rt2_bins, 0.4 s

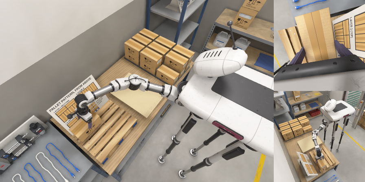R 689 540 1092, 0 25 -97, 100 -1 0, 95. Base. Camera 157 653 2081, 34 -45 -83, -80 -61 0

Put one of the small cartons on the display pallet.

0 132 141 128 127 127 129 46 128 128 128
